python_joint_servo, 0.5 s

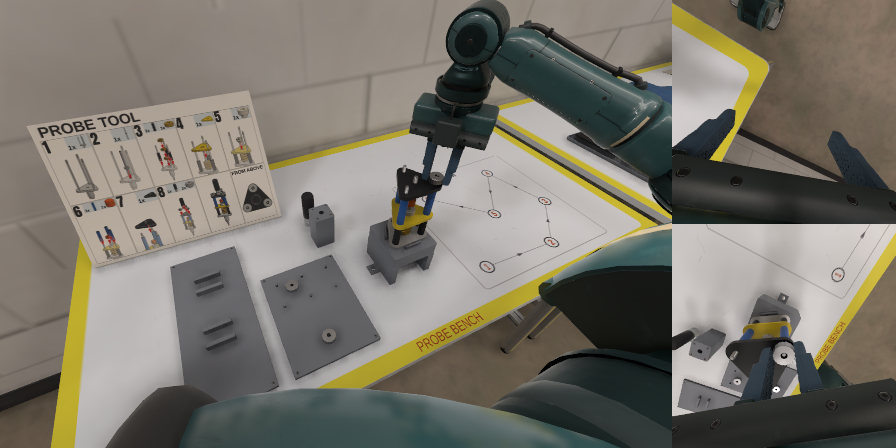R joints 60 69 -44 108 85 -109 -95, 412 -375 1040, 0 0 -100, -79 -61 0, 24. L joints 91 96 -98 136 -95 85 -123, 278 360 967, 0 -1 -100, -29 96 0, 110. Torso joints 428. Base. Head -26 46. Camera 102 -35 1357, 63 -30 -72, -43 -90 0
right.servo_j([1.040, 1.208, -0.777, 1.878, 1.478, -1.901, -1.650])
right.gripper.move(0.024)
left.servo_j([1.596, 1.678, -1.708, 2.376, -1.650, 1.492, -2.146])
left.gripper.move(0.110)
torso.move(0.428)
base.move(0.000, 0.000, 0.000)
head.move(-0.450, 0.798)

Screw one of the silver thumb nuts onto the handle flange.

right.servo_j([1.060, 1.205, -0.790, 1.875, 1.484, -1.908, -0.571])
right.gripper.move(0.000)
left.servo_j([1.600, 1.679, -1.703, 2.377, -1.644, 1.497, -2.147])
torso.move(0.426)
